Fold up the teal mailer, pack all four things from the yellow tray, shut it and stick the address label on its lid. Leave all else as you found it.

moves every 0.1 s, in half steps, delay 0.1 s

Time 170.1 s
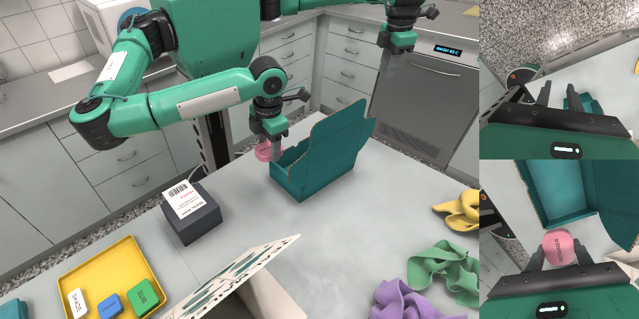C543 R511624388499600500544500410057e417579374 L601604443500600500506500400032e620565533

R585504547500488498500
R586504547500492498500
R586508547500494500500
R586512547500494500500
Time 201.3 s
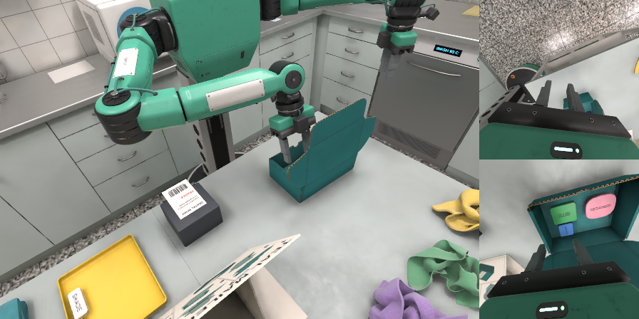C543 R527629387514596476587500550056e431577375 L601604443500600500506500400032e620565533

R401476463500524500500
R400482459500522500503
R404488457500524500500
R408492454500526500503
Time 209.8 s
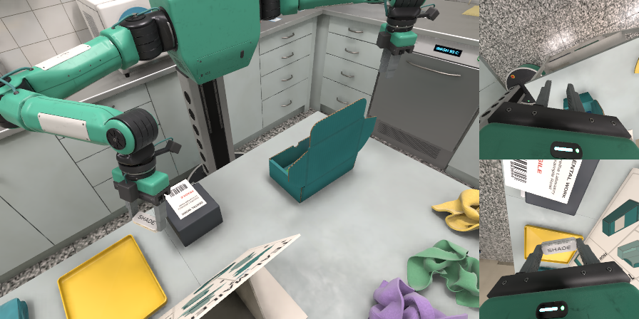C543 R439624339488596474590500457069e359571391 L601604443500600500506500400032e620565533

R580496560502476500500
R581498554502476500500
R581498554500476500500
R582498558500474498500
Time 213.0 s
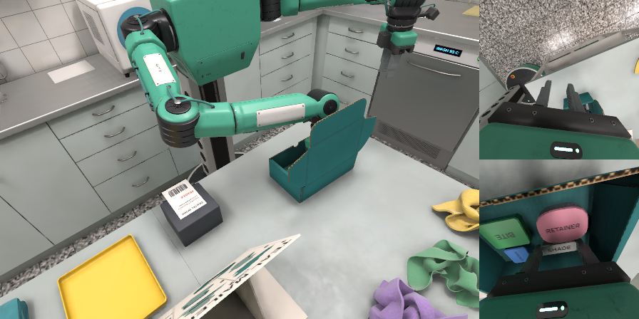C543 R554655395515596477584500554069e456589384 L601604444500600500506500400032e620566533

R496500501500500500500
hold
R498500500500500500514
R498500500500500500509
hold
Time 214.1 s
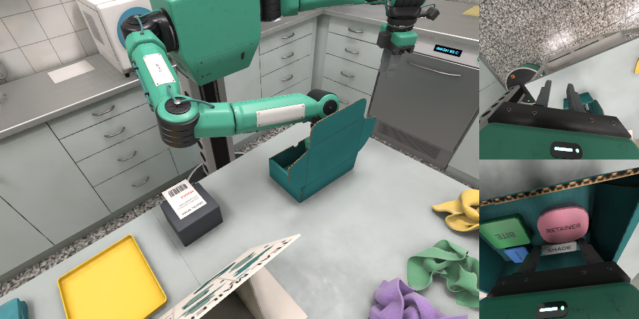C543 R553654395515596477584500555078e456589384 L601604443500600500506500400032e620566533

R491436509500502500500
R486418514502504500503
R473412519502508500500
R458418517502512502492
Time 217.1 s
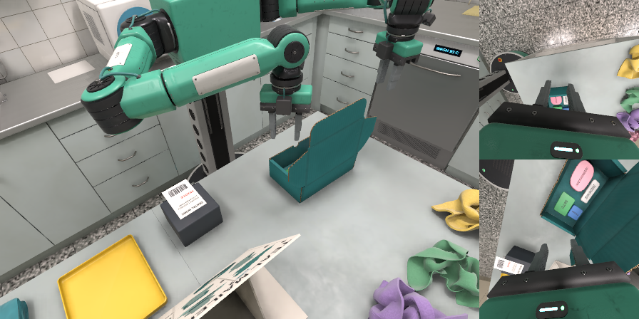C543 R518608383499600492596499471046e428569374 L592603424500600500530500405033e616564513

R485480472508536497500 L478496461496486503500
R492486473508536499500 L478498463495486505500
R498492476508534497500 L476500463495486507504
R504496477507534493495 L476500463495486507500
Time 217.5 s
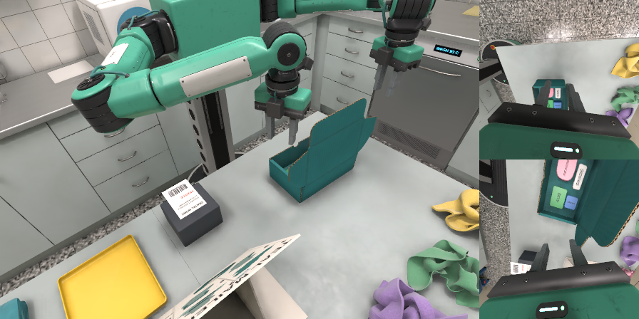C543 R515605377499600499584500446042e424567374 L588603415497600498541499409033e613564506

R510496474507534491500 L476500465495488507500
R514496471507534491500 L474500466495486505497
R519498469506534489500 L474502466495486505500
R521498468506532489497 L474502466495486507500
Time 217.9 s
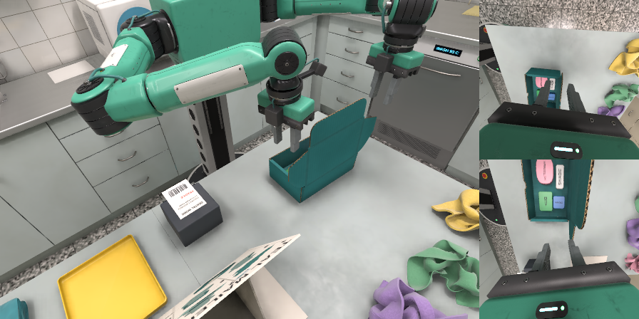C543 R518604370506600503568498427037e424569374 L582603407493600494550499413034e611565500

R518498475507526493507 L479500473497488505500
R514498484505520493500 L485500482496492503500
R507498491 L492498491
L496498499
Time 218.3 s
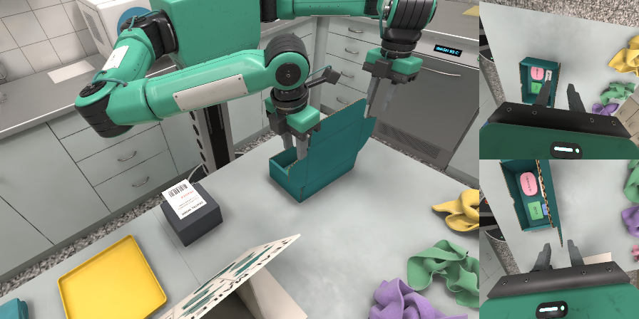C543 R522605365513599506553499415034e425570374 L579604401490599491556498417034e609566495

hold
hold
R498498502
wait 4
R501498504
hold
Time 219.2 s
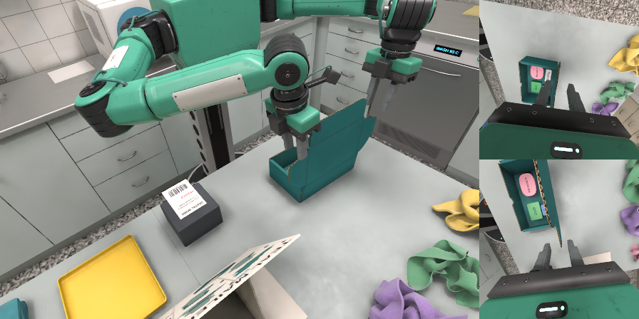C543 R522604365513599506553498416034e425570374 L579604401490599491556498417034e608566495

hold
hold
R498496502
L498496502
hold
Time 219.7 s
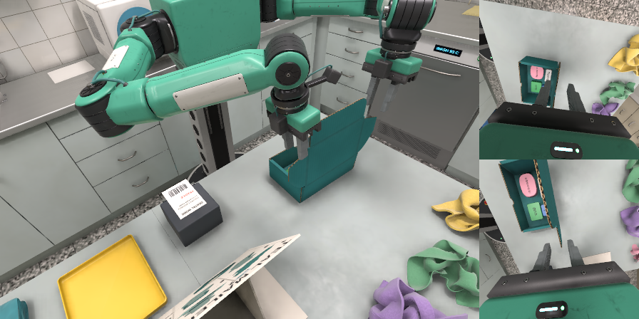C543 R522604365513599506553498416034e425570374 L579604401490599491556498417034e608566495

Re508508501 Le495506495
hold
Re510516500 Le495516493
R500494502e512516502 Le494518491
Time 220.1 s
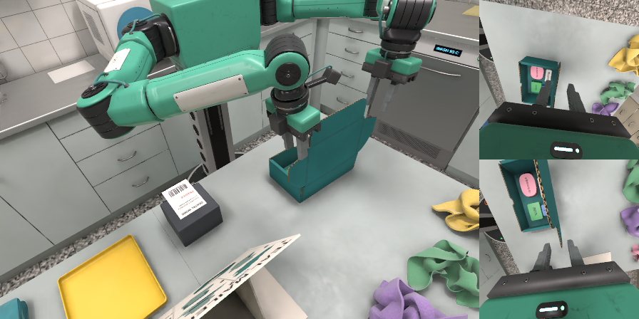C543 R522604365513599506553498416034e425571374 L579603401490599491556498417034e608567495

Re512520502 Le494522491
Re512518502 Le494520491
Re511518502 Le494518491
Re511518502 Le492518491
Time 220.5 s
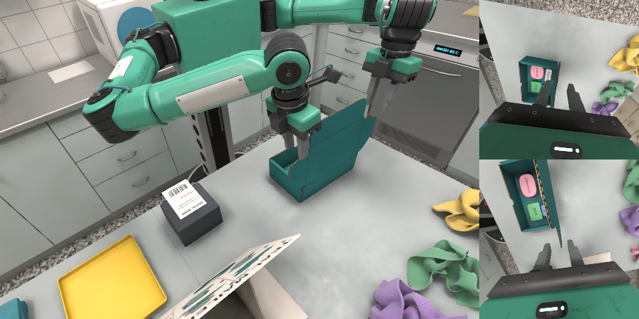C543 R522604365513599506553498416034e426575374 L579603401490599491556498417034e608571494

R498496502e512520502 Le492520491
Re513520504 Le492520491
Re513520504 Le491520491
Re513522504 Le490524489
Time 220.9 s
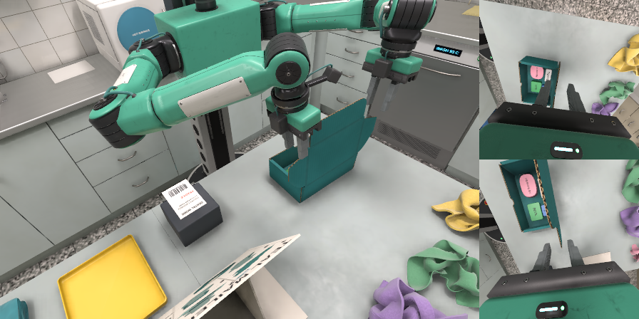C543 R522604365513599506554498416034e427578375 L579603401490599491556498417034e607574493

Re515522504 Le490524489
Re515520504 Le490522489
Re515520504 Le490520489
Re513518504 Le491520491
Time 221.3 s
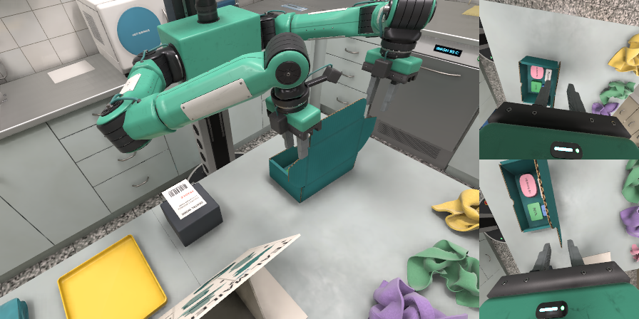C543 R522604365513599506554498416034e429583376 L579603401490599491556498417034e605579492

R498498502e513518506 Le490520489
Re513520506 Le488520490
R498500500e513518506 Le488518490
Re513514504 Le491514491
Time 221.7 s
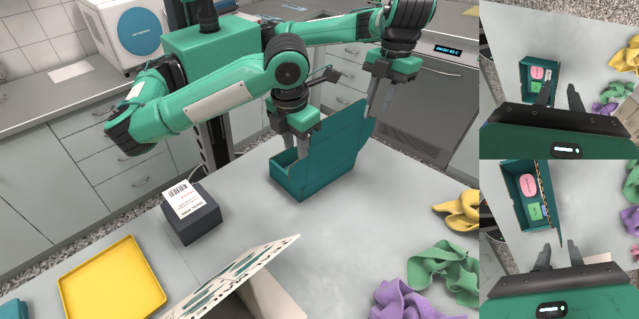C543 R522604365513599506553498416034e431587377 L579603401490599491556498417034e603583491

hold
Re509506503 L498500502e495508495
hold
hold
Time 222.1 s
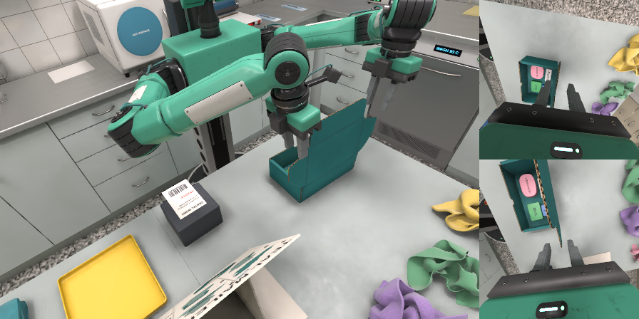C543 R522604365513599506554498416034e432589377 L579603401490599491556498417034e602585490

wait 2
R498500502
hold
R498506502500502498496 L499508506498498502496
R500520502499502492500e479502495 L498524512492496503500e519506527
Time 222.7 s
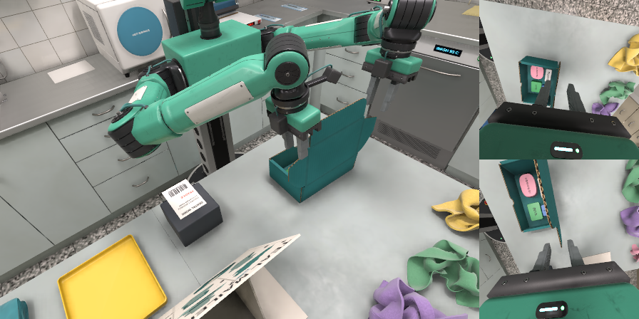C543 R522604365513599506553498416034e432589377 L579603401490599491556498417034e602585490

R501532504498502490494e473504494 L498536511490498504496e521506533
R501536506e485514494 L495536505494500501500
R503538504500500498496 L492536499498500500496
R504534501 L493534495
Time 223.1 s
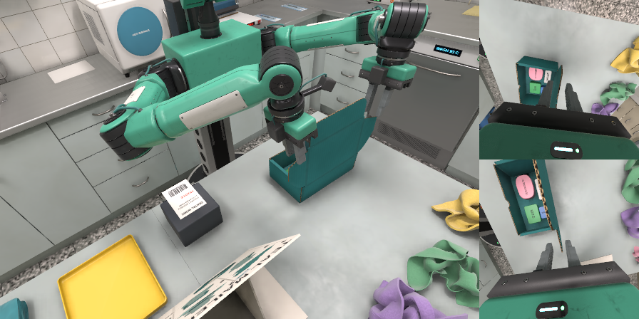C543 R523610366518598505552495415026e427590376 L578610403488598486558495418026e606587495

R503524504500500500492 L496524499500500500492
R501512504 L496512501
R501502504 L498504500
R500500502
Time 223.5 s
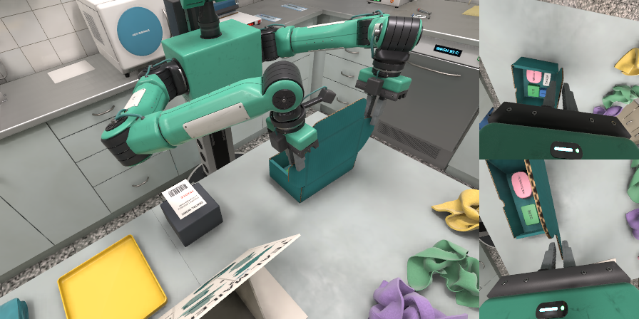C543 R524616366518598505552495415014e427593376 L577616402488598486558495418014e607590495

hold
R498498502500500500486 L498498502500500500486
R498498502
hold
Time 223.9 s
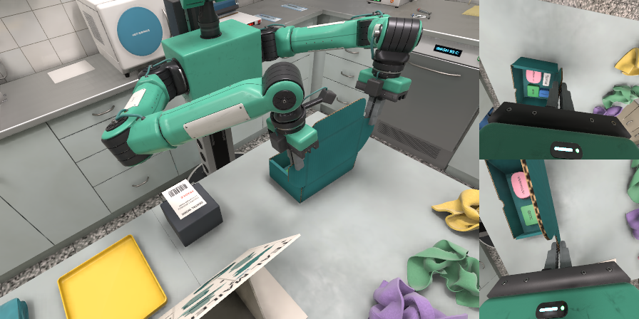C543 R524616366518598505552495415002e427593376 L577616401488598486558495418003e607590495

hold
hold
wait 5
R498498502500506500500 L496498503500494500500
R497498505500512500500 L497498505500488500500
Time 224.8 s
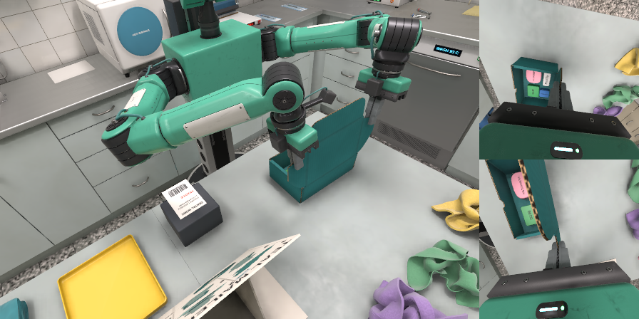C543 R524616366518598505552495415002e427593376 L577616401488598486558495419002e607590495

R495498507500518498500 L495498507498482500500
R495498507500524498500 L495498507498476500500
R495498509500528498500 L495498507498472502500
R495498509502530500500 L493500507500470502500
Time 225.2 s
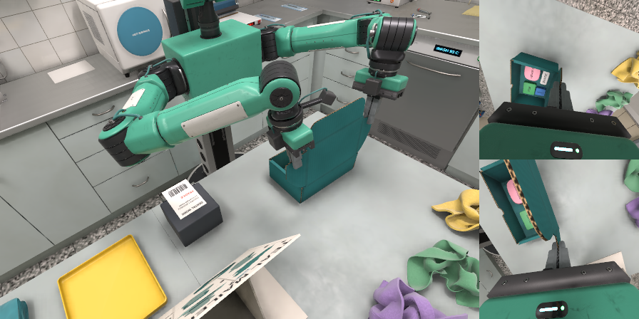C543 R523616367519598502538495408002e425593375 L576616402490598483570495428002e607589497

R495498509502532500500 L493500507500466502500
R496498511500534498500 L491500508498464502500
R498498511500536498500 L491500508498466502500
R498498511502536498500 L491498508498464502500
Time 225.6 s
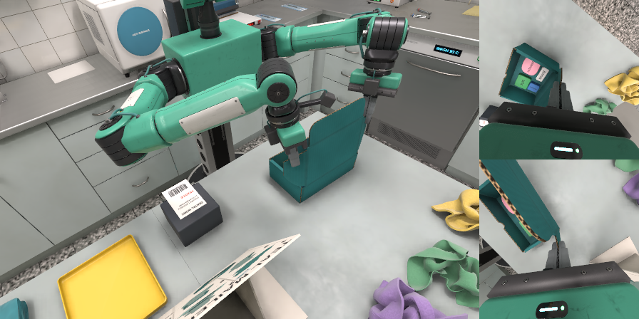C543 R522617369520598498515495401002e424593375 L575616404493598481585495448002e608589498

R498498511502536498500 L491498506500464502500
R496500511502534498500 L491498506500466502500
R497498507500522500500 L493498505500478500500
R497498505500508500500
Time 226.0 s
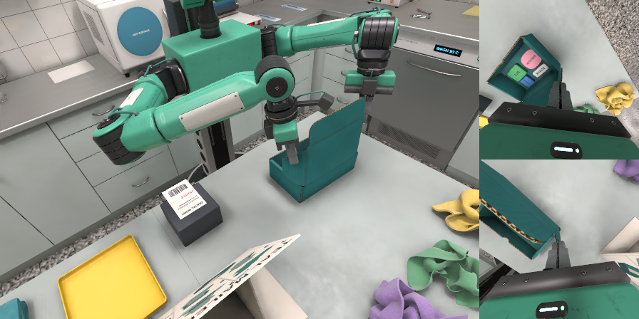C543 R522617370520598494490496401002e423592376 L573617404497598479595496470002e608588499

hold
hold
R499498504500516500500 L497498505500484500500
R499498508500532498500 L493498505498468502500
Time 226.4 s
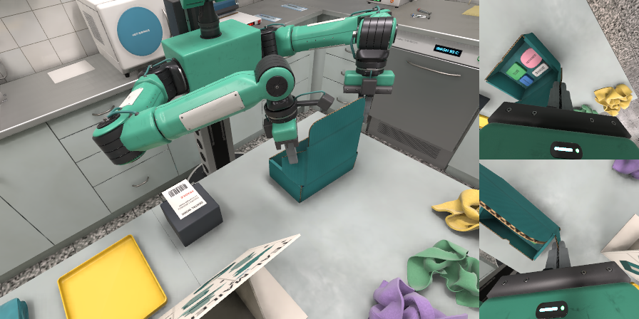C543 R522617371520598494487496401002e423592376 L573617404498598479596496473002e608587499

R500498510500536498500 L490498504498462502500
R500498510502536498500 L490500504498462502500
R502498510502538498500 L490500504498462502500
R502498510502538500500e511486504 L490498504500462502500
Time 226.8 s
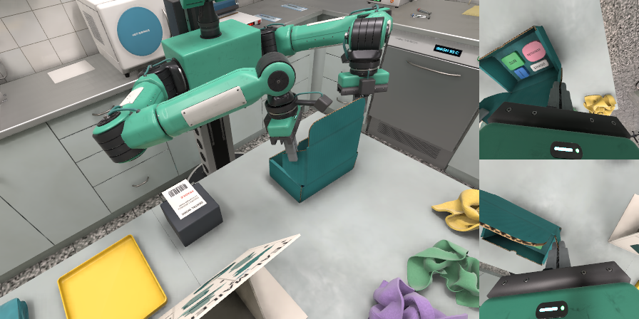C543 R523617373519598489461497408002e423591376 L571617405502597478600498500002e608586499

R504498510502538500500 L492498501500462502500e491486491
R504498510502538498500 L492498501498462500500
R504498510500538498500 L492498501498462500500
R504496510500538500500 L492498499498462502500
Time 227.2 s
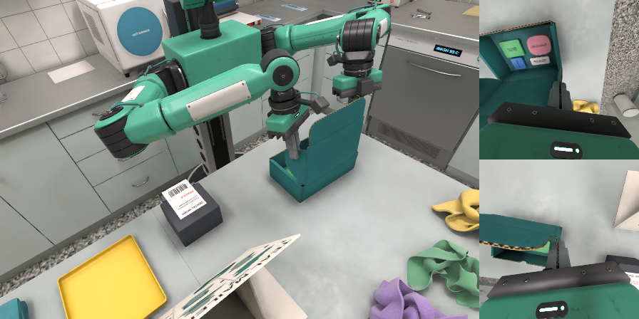C543 R524617375517597485437499422002e425588377 L568617405507597478596499527002e606583498

R504498510502538500500 L492498499498462502500
R505498507502538498500 L492498499500462502500
R505500505502534498500 L492498499500466500500
R503498506500530498500 L494500499498470500500
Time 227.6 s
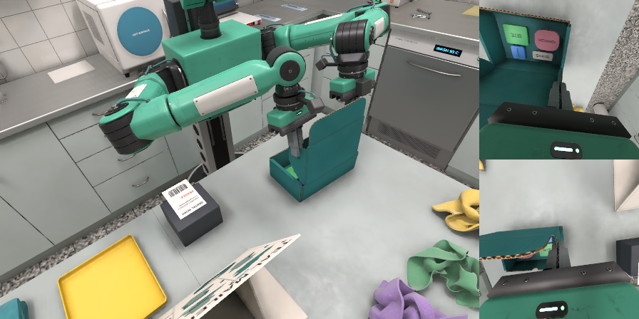C543 R525617376513597482419500442002e428586377 L567617404512597481585500552002e604581495

R503498504500526500500 L496498499498474500500
R503498504500520500500 L498498500500480500500
R500498502500512500500 L498498500500488500500
L500498502
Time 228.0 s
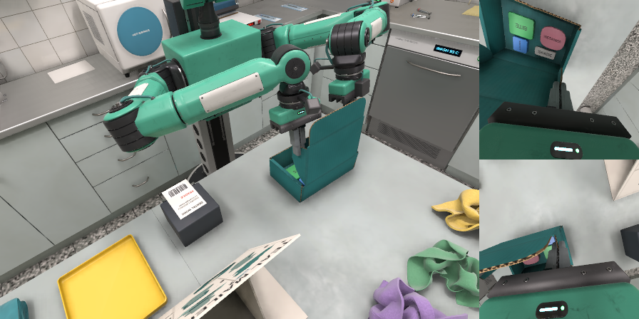C543 R527617377511597480410501456002e431585378 L565617403514597482576501565002e602580493

hold
hold
R496498503498500498500 L499498506496498499500
R493500507493500495500 L497500509493498495500
R490502512489502492500 L494504513489500492500
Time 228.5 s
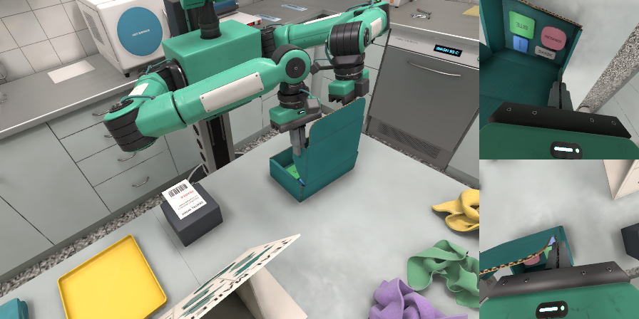C543 R527617377511597479410501456002e431585378 L565617403515597481575501566002e602580493

R488506514484502488500 L490506516482500489500
R488508516479500485500 L491508518479498485500
R486510516477500485500 L491510520477498485500
R488510516480500487500 L491510518479500485500
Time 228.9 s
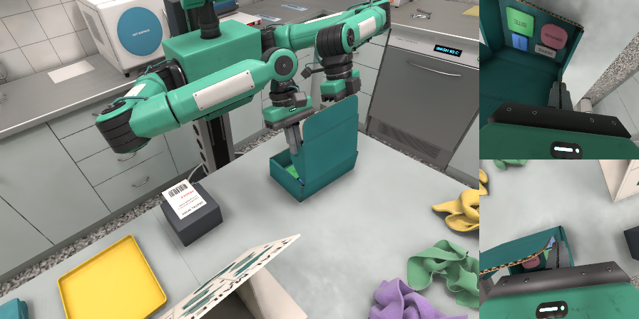C543 R525618380519593468410503457002e426585377 L563618406523593470575503566002e605580497

R490510514482502487500 L492510515482500487500
R492510511484502488500 L494508511484500490500
R491508508489500492500 L495506509487500492500
R495506505493500495500 L497502507e501496504
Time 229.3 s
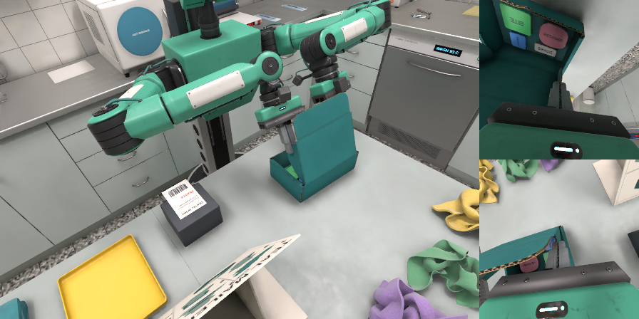C543 R523621383527585455410505456002e422586377 L562621409531585457576506565002e607581501

L499500504
hold
R498500500
hold
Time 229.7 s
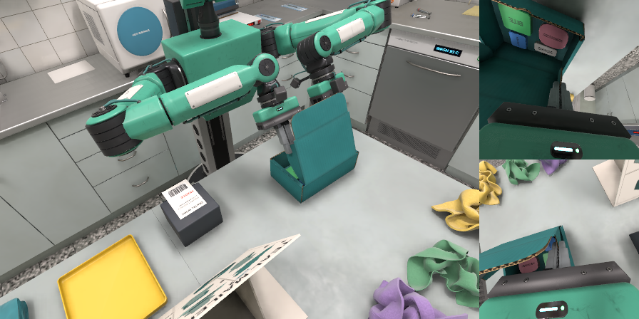C543 R523621383529583452410506456002e421587377 L561621409532583454576506565002e607580502

hold
R496502503495500497500 L499502504495498497500
R495506505489500494500 L497506509489498492500
R491512509484500488500 L496512511484500488500
R488516512479502485500 L494514511479500485500
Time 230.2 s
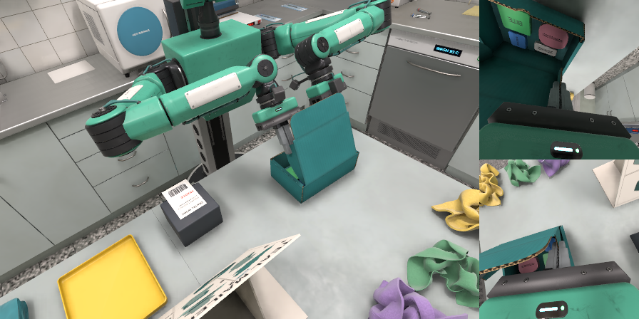C543 R522622384531580449411506455002e420587376 L561622410535580451576507565002e607580502

R488518512477502483500 L492516513477498485500
R490518512477500483500e494510499 L494518513477498485500
R491520509477500485500 L494520513477498483500
R491520509477500485500 L496518513477498485500
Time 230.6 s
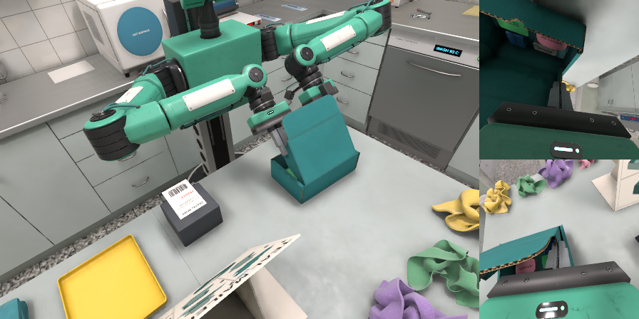C543 R521626386539567437411509454002e418589376 L559626412543567439577509564002e608582503

R491522509477500483500 L496518511477500485500
R493520509477502483500 L497520509477500485500e498516488
R493518507482502487500 L497518509480498487500
R495516505484500488500 L499516506484498488500
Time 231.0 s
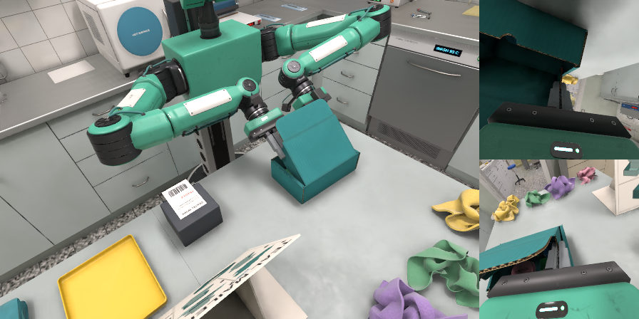C543 R519630388546550427413511453002e419593375 L558630414549550429578511562002e608586501

R495514505489500492500 L499512506489498492500
R495510505493500493500 L499506506491498495500
L499502504
L500500502498500498500
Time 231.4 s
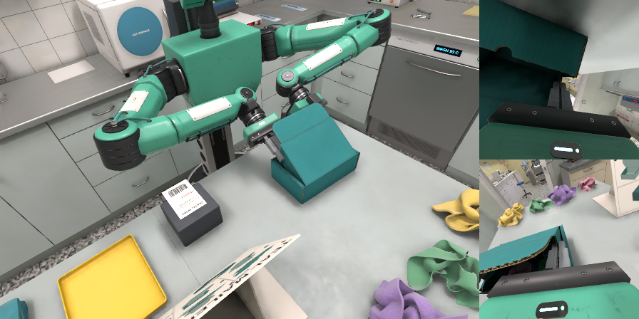C543 R519633389549540422413512452002e420596375 L558633415552540425578512561002e608589499

hold
hold
L498498502500500500500
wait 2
R498500500500500500500
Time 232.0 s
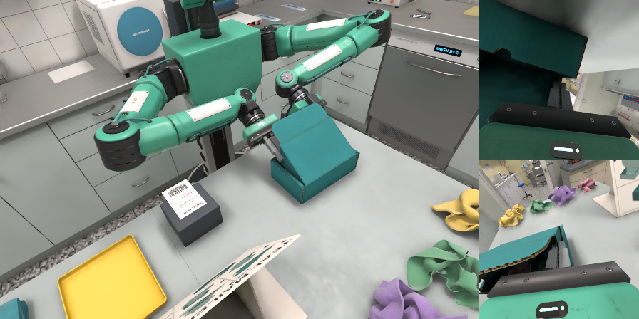C543 R519633389549539422413512452002e420597375 L557633415552539424579511560002e608589498

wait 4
L498498502500500500518
hold
hold
hold
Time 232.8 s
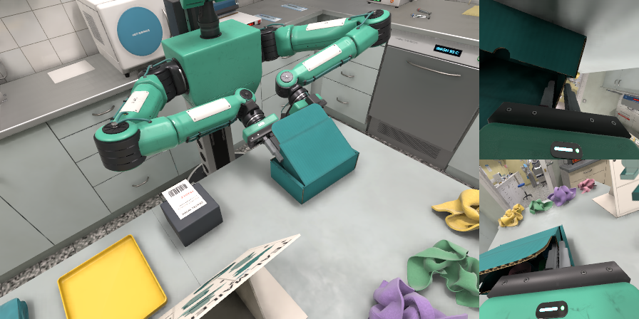C543 R519633389549539422413512452002e420597375 L557633415552539424579511560020e608589498

hold
L495494509
L489488522498498500500
L483484533499500504504
L482480537500502510500
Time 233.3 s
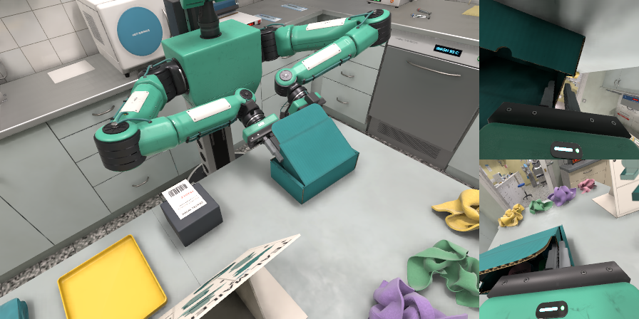C543 R519633389549539422413512452002e420597375 L556632417553539424579512561020e608589499

L491482534501506520500
L506488523503510530500e532506576
L517494518501512534500e535514594
L521496517501512534500
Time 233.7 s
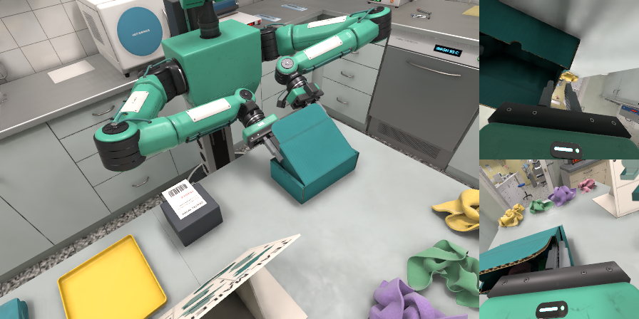C543 R519633389549539422413512451002e420597375 L555629424543547423579523558024e612589508

L517496516502512536500
L510494511502512536503
L505494507502512536500
L503494506501512534495
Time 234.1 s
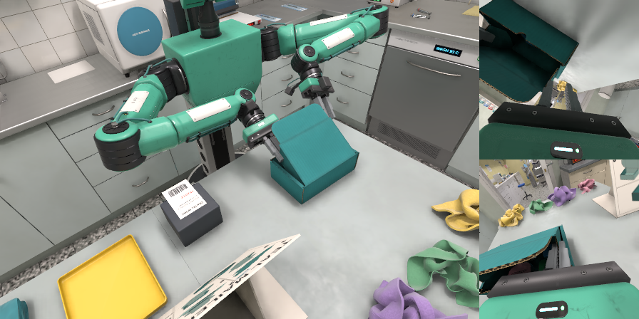C543 R519633389549539422413512452002e420597375 L559628427522556421575543551027e618594528

L501492506501510534500
L501492504502510536500e505512554
L503492504502512536500
L503490504501512534500
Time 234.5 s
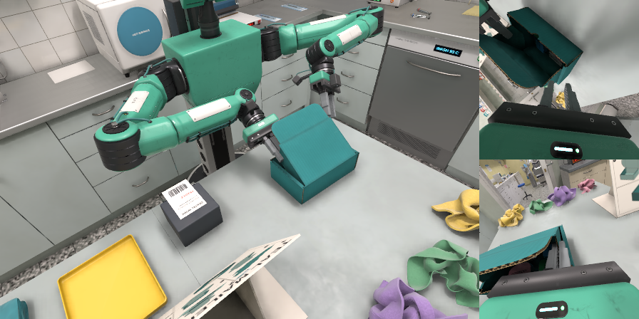C543 R519633389549539422413512452002e420597375 L559627428500561421564561547022e620597541

L500492502501512534500
L500490502502512536504
L500490502502512536500
L498488500501512534500
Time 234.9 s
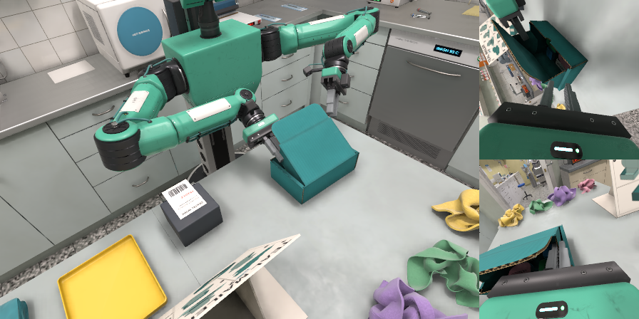C543 R519633389549539422413512452002e420597375 L560626428477559423550575542023e620601550

L498488500501512534500
L496488501501512534500
L496488501502512536500
L496490499502512536500
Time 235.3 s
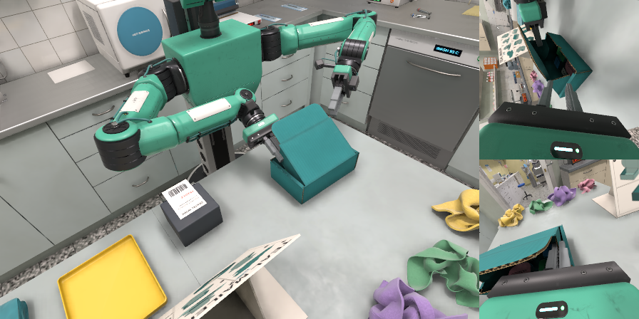C543 R519633389549539422413512452002e420597375 L560623428456551426532586540026e620605554

L496490499502512536503
L492490499501510534500
L489488498501510534495
L489488496502512536500
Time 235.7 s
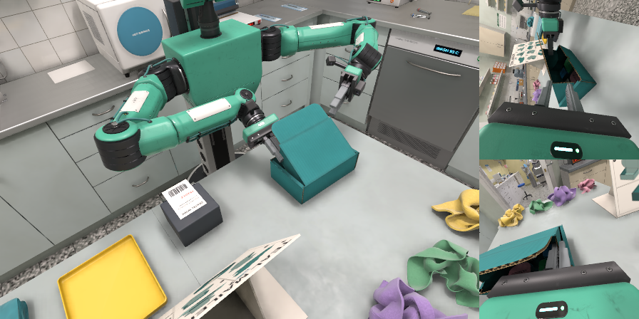C543 R519633389549539422413512452002e420597375 L560621427438538431512591539029e620612554

L489488496502512536500
L489488496501512534500
L487488494501512534500
L487490492502512536500
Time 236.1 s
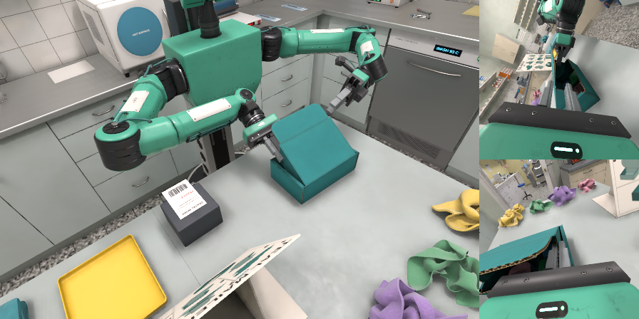C543 R519633389549539422413512452002e420597375 L558619426424520438491591541024e620620551

L489490494501510530500
L491492497502508524500
L494494499500504514500
hold
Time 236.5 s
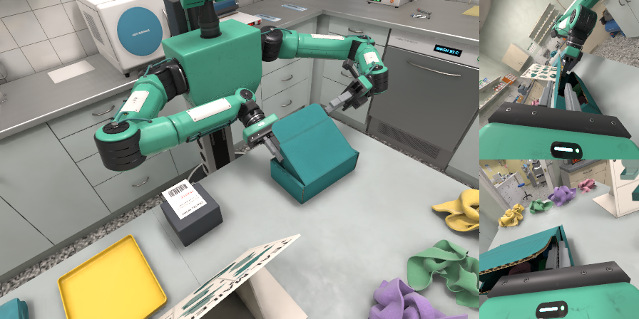C543 R519633389549539422413512452002e420597375 L556617425417503444474586544024e619627546

L496498501
L496498501500500500500
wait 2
L492498499
L485498496
